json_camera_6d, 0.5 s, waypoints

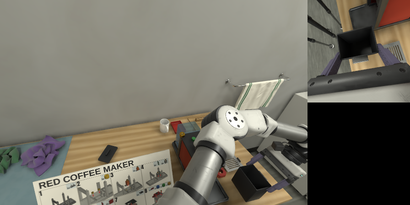R 412 285 532, -56 74 38, -19 -56 80, 89. Base. Camera 679, 0 -82 -57
{"arm": {"position": [0.412, 0.285, 0.532], "rotation": [-0.804, -0.379, -0.458, -0.194, -0.562, 0.804], "gripper": 0.089}, "base": [0.000, 0.000, 0.000]}

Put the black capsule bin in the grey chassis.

{"arm": {"position": [0.352, 0.308, 0.463], "rotation": [-0.694, -0.719, 0.032, 0.535, -0.484, 0.693], "gripper": 0.080}, "base": [0.000, 0.000, 0.000]}
